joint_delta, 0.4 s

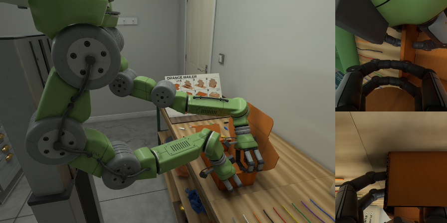R joints -18 -29 57 63 11 -75 -49, 513 -96 885, 48 0 -88, 0 100 0, 8, tips 19 -12 129, 18 12 128, -18 11 129, -18 -12 130. L joints -20 19 43 23 59 -89 -51, 571 -117 948, 2 -56 -83, 2 83 -56, 0, tips 18 4 129, 18 -5 129, -18 -7 130, -18 2 130. Torso joints 829. Base. Camera 156 -592 1464, 17 89 -42, 98 -20 -2

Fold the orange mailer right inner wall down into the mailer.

R503506497496501502495503t500499500i500502500m500501500r500498500 L504526448482508525463500t500483485i500529476m500531474r500474475 T498 B500500500
